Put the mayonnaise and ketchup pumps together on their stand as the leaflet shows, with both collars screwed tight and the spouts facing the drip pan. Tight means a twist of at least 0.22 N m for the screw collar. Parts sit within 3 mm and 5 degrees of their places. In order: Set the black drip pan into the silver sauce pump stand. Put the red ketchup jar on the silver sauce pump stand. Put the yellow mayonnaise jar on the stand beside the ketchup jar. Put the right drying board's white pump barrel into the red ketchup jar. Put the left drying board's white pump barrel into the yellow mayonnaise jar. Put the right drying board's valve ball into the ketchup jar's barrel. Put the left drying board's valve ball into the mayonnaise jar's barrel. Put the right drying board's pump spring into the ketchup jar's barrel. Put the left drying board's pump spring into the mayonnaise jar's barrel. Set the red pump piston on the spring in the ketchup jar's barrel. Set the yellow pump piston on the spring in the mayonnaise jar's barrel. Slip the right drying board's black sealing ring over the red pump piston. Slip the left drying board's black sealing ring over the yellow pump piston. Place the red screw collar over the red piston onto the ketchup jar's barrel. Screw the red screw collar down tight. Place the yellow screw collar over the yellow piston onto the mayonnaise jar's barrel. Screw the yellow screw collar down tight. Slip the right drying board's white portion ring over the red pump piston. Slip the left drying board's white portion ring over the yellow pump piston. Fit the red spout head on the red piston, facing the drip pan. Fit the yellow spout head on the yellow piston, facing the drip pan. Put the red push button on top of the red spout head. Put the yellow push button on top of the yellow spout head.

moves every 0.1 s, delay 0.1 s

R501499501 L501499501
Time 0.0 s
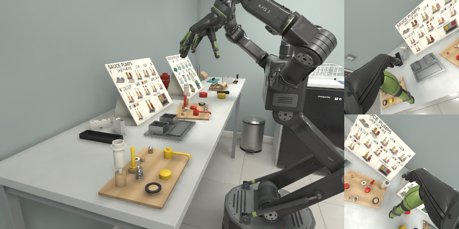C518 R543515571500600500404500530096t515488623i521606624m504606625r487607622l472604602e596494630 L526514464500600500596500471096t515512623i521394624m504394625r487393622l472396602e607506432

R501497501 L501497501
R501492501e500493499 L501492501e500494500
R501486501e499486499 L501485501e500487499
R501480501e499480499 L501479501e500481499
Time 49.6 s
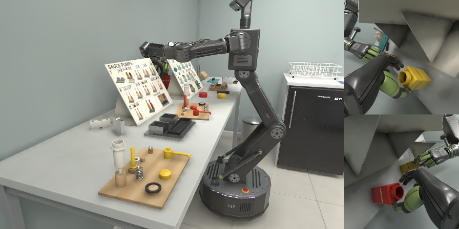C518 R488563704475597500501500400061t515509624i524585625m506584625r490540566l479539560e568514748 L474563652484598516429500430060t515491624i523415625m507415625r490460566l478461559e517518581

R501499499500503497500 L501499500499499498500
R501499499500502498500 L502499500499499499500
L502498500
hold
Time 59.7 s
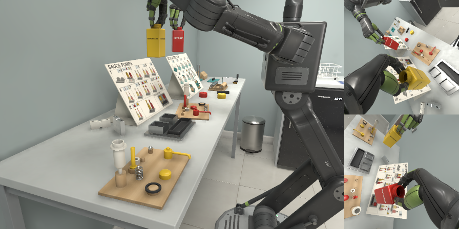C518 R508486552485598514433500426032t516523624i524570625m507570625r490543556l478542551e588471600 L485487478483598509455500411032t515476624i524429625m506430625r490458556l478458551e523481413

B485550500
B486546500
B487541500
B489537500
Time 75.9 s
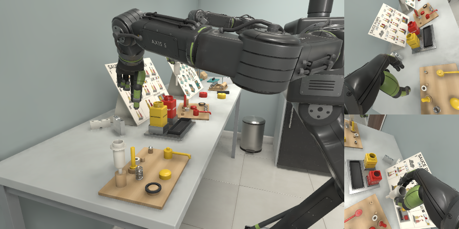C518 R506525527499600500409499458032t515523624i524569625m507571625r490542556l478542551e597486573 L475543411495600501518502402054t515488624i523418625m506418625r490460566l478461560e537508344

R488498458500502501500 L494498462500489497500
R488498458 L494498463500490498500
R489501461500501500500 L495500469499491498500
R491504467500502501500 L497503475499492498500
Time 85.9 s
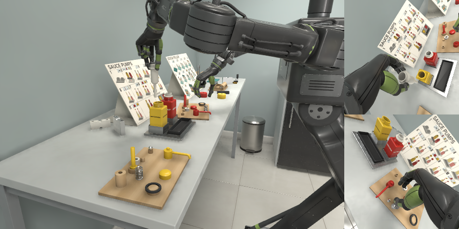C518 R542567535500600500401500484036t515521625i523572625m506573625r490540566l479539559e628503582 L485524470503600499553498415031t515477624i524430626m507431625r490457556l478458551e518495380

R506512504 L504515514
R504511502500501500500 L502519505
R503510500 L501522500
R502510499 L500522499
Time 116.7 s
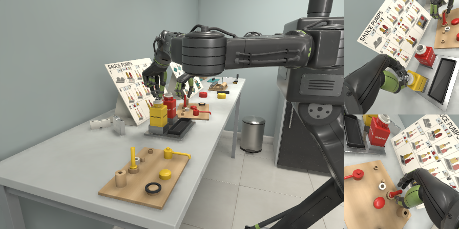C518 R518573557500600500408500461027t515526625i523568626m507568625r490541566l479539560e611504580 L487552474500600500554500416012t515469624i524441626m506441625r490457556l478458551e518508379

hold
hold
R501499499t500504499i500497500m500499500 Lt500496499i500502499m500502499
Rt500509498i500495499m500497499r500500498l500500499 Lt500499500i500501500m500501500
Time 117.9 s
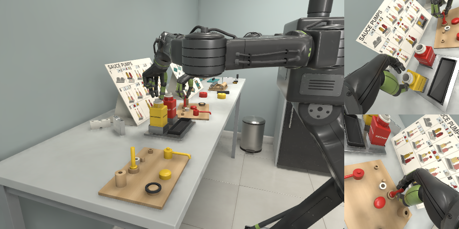C518 R518574557500600500408500461007t515536624i524558625m507559625r490541566l479539559e611505580 L487553474500600500554500416036t515479624i524428626m506428626r490459561l479460556e518508379

Rt501510497i499494498m499496498l501500497 Lr500500502
Rt501508498r500500497l501501497 Lr500500502
Rr500500497 L501498499r500500502
Rt501507498m500496499l500500498 L501497499r500500502
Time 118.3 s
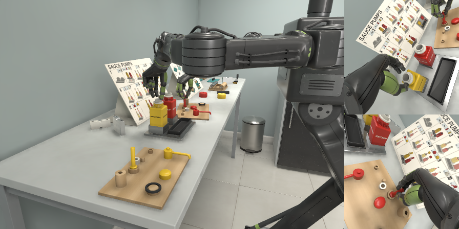C518 R518574557500600500408500461003t515538623i523556625m506558624r490541562l479540556e611505580 L487553474500600500554500416035t515478624i524428626m506428626r490460564l479461559e518508379

Ri499495499r500500497l500500498 L501495498r500500502
Rl500500498 L501493498
Rt500508498m500495498r500500497l500501498
hold
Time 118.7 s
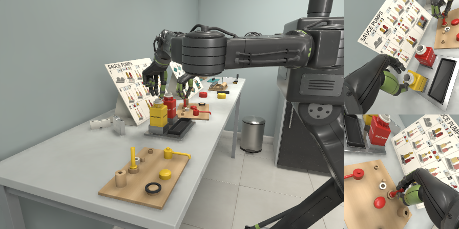C518 R518574557500600500408500461003t515538624i523555625m506558625r490540559l479540554e611505580 L487551474500600500554501416035t515478624i524428626m506428626r490460566l479461559e518507379

Rt500509497i499495498r500501497l500501498
hold
R501498499
R501495499m500495498r499501499l500501499 L501497499
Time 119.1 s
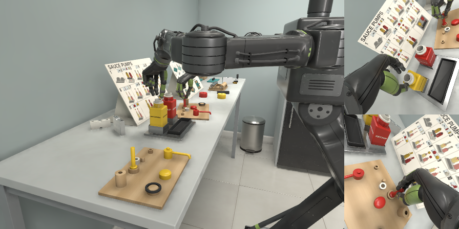C518 R518574557500600500408500461003t515538624i523555625m506558625r491541557l479541552e611505580 L487551474500600500554500416035t515478624i524428626m506428626r490460566l479461559e518507379

R501491498e499494499 L501496498
R501489498 L500494498e499495501
R501487498 L500493498
R501483498 L500492499
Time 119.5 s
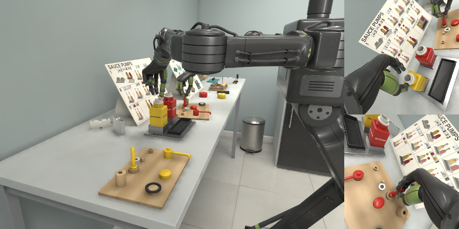C518 R518570557500600500408500461003t515538624i523555625m506558625r490542556l478542551e612503580 L487549474500600500554500416035t515478624i524428626m506428626r490460566l479461559e518506379

R500478498 L501493499
R500473498 L501493499
R501469499 L501494499
R501474499 L501495498
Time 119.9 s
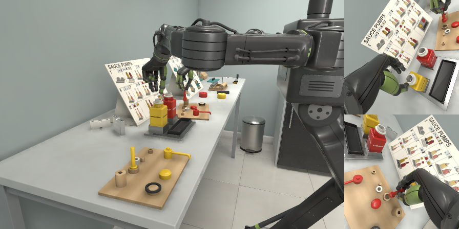C518 R518561557500600500408500461003t515538624i523555625m506558625r490542556l478542551e613501580 L487547474500600500554500416035t515478624i524428626m506428626r490460566l479461559e518505379

R501481499 L501496498
R501490499
hold
hold
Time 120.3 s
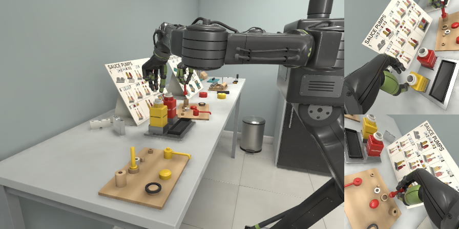C518 R518555557500600500408500461003t515538624i523555625m506558625r490542556l478542551e614499580 L487546474500600500554500416035t515478624i524428626m506428626r490460566l479461559e518504379

hold
R500494496 L500499492
R500488494 L499500484
R498480491 L496501472
R497475488e494489498 L494502462t500499500i500501500m500501500
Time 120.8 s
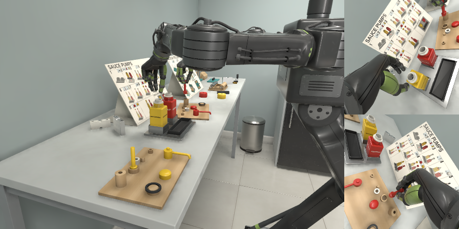C518 R518551556500600500408500461003t515538624i523555625m506558625r490542556l478542551e613498580 L486546470499600500554500416035t515478624i524428626m506428626r490460566l479461559e519505374

R496470484e491486497 L493502454
R494468480e488486496 L492502450
R491474472500500501500e484488494 L493503449
R488482465e480489493 L493503449
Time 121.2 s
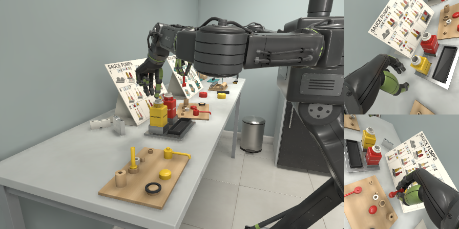C518 R515539549500600500408500461003t515538624i523555625m506558625r490542556l478542551e609492579 L483547450499600500554501416033t515477624i524429626m506429626r490460566l479461559e526506358

R486490460499500501500e476490491 L494502449
R484494457499500502500e474489490 L493500448t500499500i500501500m500501500
R484496457500500502500e473491488 L493503448
R484494458500500503500e473490486 L492504449
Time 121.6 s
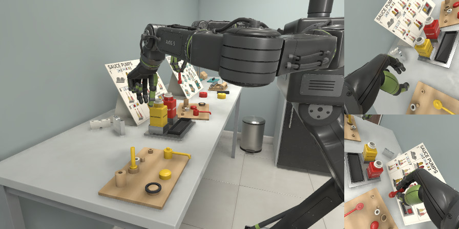C518 R509536534498600499408498461003t515538624i523555625m506558625r490542556l478542551e601489576 L480549431499600501554501416033t515477624i524429626m506429626r490460566l479461559e534507347

R486495458e473491485 L492511450
R487495459499500502500e473491484 L491514452
R488497462499500502500e475492483 L492518456
R489500466499500502500e477494484 L493520462
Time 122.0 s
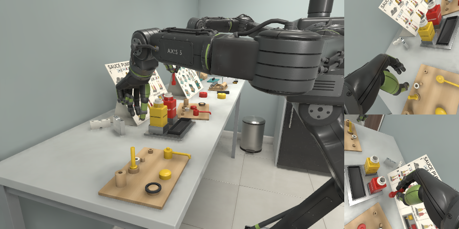C518 R501534514495600499408495461003t515538624i523555625m506558625r490542556l478542551e587483567 L475554407500600501554501416031t515477624i524430626m506430626r490460566l479461559e545509336

R491501472e480496485 L495520475
R493502477 L497519486
R497507487 L500518495
R499507494 L501513499
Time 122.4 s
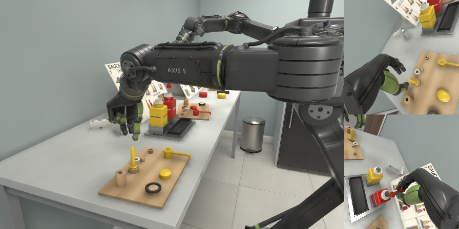C518 R497535502494600499408494461003t515538624i523555625m506558625r490542556l478542551e580482562 L473563397500600501554501416031t515477624i524430626m506430626r490460566l479461559e547511335

R501505499 L502507501
hold
R502499501
hold
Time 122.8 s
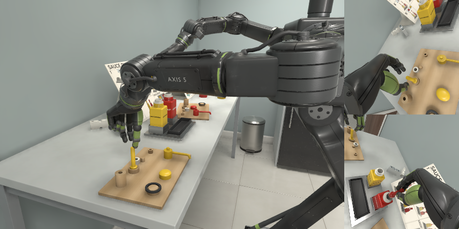C518 R497537501494600498408493461003t515538624i523555625m506558625r490542556l478542551e580483562 L473566397500600501554501416031t515477624i524430626m506430626r490460566l479461559e547511335

hold
hold
R502499502
R502499503 L502498503
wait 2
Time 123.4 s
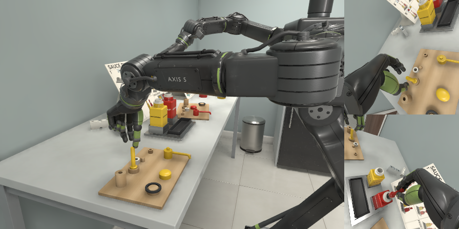C518 R497537502494600498408493461003t515538624i523555625m506558625r490542556l478542551e580483562 L473566398500600500554501416031t515476624i524430626m506430626r490460566l479461559e547511335

Rt501509497i499494498r500501500
hold
R502500501 L501500500
R502503501 L502503499
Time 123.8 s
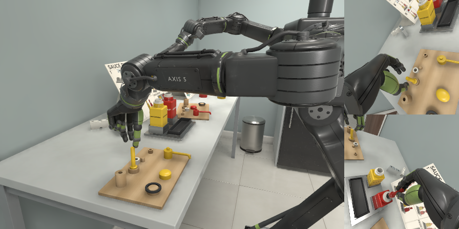C518 R497537502494600498408493461002t515538624i524554625m506557625r490543556l478542551e580483562 L473566397500600500554501416031t515476624i524430626m506430626r490460566l479461559e547511335

R502505501 L503506499
R501505500 L504509499
R501504500 L503509500t500498499i500503499m500502499
R501504500 L502508500t500493499i499505499m500504499r500500499l500499499
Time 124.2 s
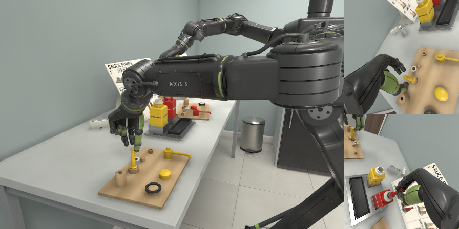C518 R497540502494600498408494461002t515538624i524554625m506557625r490543556l478542551e580484563 L474570397500600501554501416031t515476624i524431626m506430625r490460566l479461559e547512334

R501505501 L502508501t500499500i500502500m500501500r500500501l500499500
R501505501 L502507501t500497500i500502500m500502500r500500499
R502504501 L501504501t500501500i501500500m500500501r500500501l500500501
L501501501t500501500i500499500
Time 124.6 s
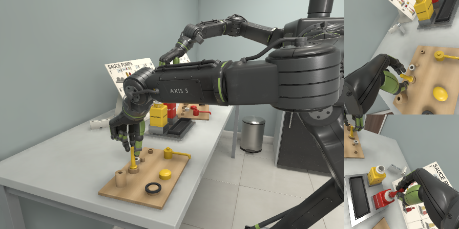C518 R497542502494600498408494461002t515538624i524554625m506557625r490543556l478542551e579485563 L474573397500600500554501416024t515473624i524434625m506433625r490460565l479460559e547513335

Li500499500
L502499501
hold
R501499500 Lm500502499
R501501500 L501498501t500496500i500502500m500504499r500500499l500500499
R502503501 Li500505500m500506499r499500500l500501500
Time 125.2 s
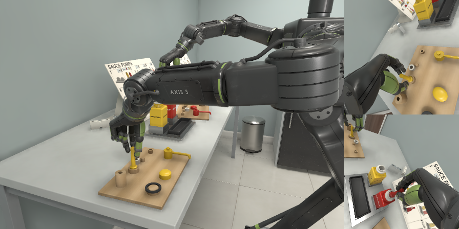C518 R497542502494600498408493461002t515538624i524554625m506557625r490543556l478542551e579485563 L474574397500600500554501416025t515474624i524433625m506434625r490460566l479461560e547513335

R502505501 L500498502m500505500r499500500
R502506501 Lt500497500i500505500m500504500r500500501
R502507500 Lt500497500i500505500m500504500
R501506500 Li500505500m500504500
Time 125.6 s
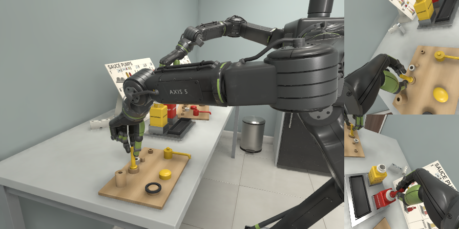C518 R497545502494600498408494461002t515538624i524554625m506557625r490543556l478542551e579487563 L474574397500600500554501416015t515469624i524439625m506440625r490460566l479461560e547513335

R501505500 Lt500497500i500505500m500504500
R502504501 Lt500497500i500505500m500504500r500500499l500499500
R502503501e499498499 Lt500497500i500505500m500505500
R502503501 Lt500497500i500506500m500505500
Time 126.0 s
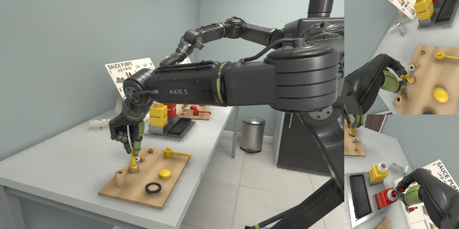C518 R497547501493600498408493461002t515538624i524554625m506557625r490543556l478542551e579487563 L474573397500600501554501416007t515466624i524444626m506444625r490460566l478461560e547513335

R501503501 Lt500499500i499501500m500500499
Lt500494499i499502499m500501499r500500499l501500499
Lt501490497i498503498m500502498r500500497l501500497
Lt501488496i499505497m500505498
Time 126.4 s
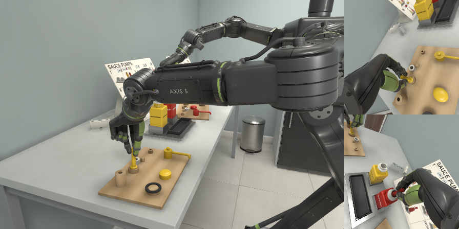C518 R497547501493600498408493461002t515539623i524554625m506557625r490543556l478542551e578487563 L474573397500600501554501416005t515466624i524446626m506445625r490460565l479461559e547513335

Lt501490497r500500497
R502501501 L501497500t501490497i499507498m499507498r500500497l500500498
Rt501505499i499497499m500497499 L501495501m499507497l500500498
R502500501t500501500i500499500m500499500 L501493501r500500497l500500498
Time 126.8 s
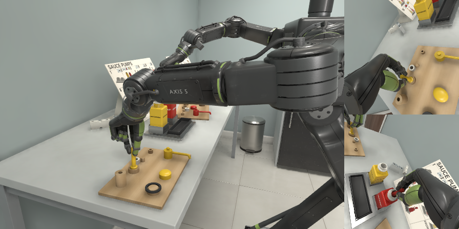C518 R497547501493600498408493461002t515539623i524554625m506557625r490543556l478542551e579487563 L474573397500600500554501416003t515464624i524447625m506446625r490460562l479461556e547513335

Rt500498500i500502500m500502500 L501491500t501489497r500500497l501499498
Rt500497500i500504500m500504500 L501490500
R502500501t500500499i500501500m500501500 L501487500r500499497l500499498
R501497501t500498500i500502500m500502500 L502483501
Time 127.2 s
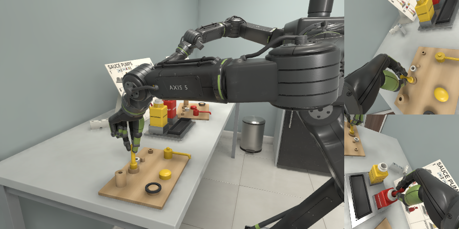C518 R497547501494600498408493461007t515536624i524556625m506560625r490543556l478542551e579487563 L474570397500600501554501416002t515464624i524447626m506446625r490460559l479460554e547512335

R501493501t500490500i500512500m500509500r500498502l500499501 L502480501
R502489501t500489501i500513500r500499504l501498505 L502478501r499499499l500499498
R502486501t500490500l500499503 L502477501
R501484500t500495500r500499507l501498505 L502479501
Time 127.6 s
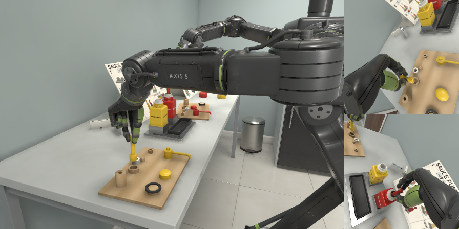C518 R497544502494600498408494461025t515527624i524567625m506568625r490541559l478540554e579485563 L474562397500600501554501416002t515464624i524447626m506446625r490459557l478459552e548510334

R500485500m500501500r500499505l500499504 L501481501m500505498r500498499
R501488500r500499505 L501486500
R502492500 L501490500
Rl500500502
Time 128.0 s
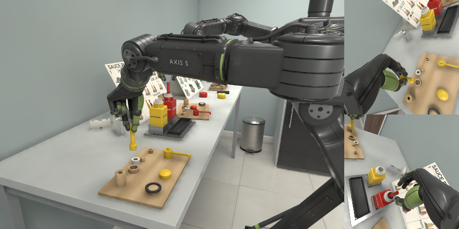C518 R497539501494600498408493461030t515524624i524569625m506570625r490540565l478539558e580484562 L474555397500600500554501416002t515464624i524447626m506446625r490457556l478458551e548509334

R501498501
hold
hold
R505498507t500499500i500501500m500501500 L502495505
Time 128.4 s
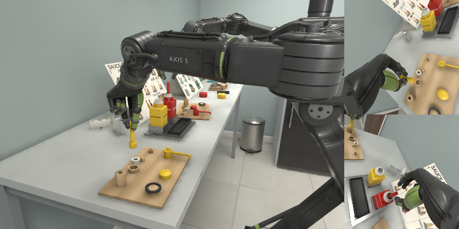C518 R497538501494600498408493461031t515524624i524569625m506570625r490540566l478539560e580483562 L474555397500600501554501416002t515464624i524447626m506446625r490457556l478458551e548509334

R508497514t500498500i500503500m500502500 L503490509
R514496524 L505482516
R519498532t500497500i500503500m500503500e525503517 L506477521
R523503540e532506520 L507472526e488491509
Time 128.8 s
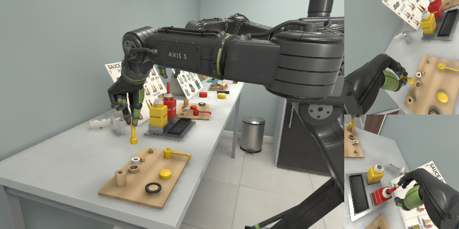C518 R501538509493600498408493461034t515522624i524572625m506571625r490540566l478539560e588485568 L475550402500600501554501416002t515464624i524447626m506446625r490457556l478458551e545508336

R526509543500500499500t500496500i500503500m500504500e534511521 L508471530
R527515542 L508473536
R527519540501500498500t500496500i500504500m500504500 L507479540
R528522540 L506486543
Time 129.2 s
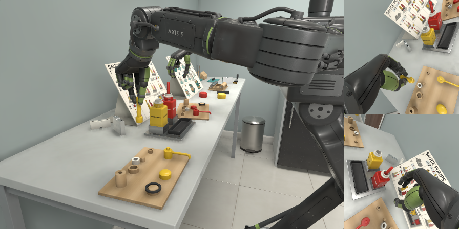C518 R511543526494600499408494461042t514519624i524575625m506575625r490540566l478539560e603491577 L478539415500600500554501416002t515464624i524447626m506446625r490457556l478458551e539504341

R528522540500500498500t501496500i500504500m500503500 L506490544
R528521539500500498500 L507494546
R528520538t500496500i500503500m500503500 L508495547
R527519539501500499500 L508496546
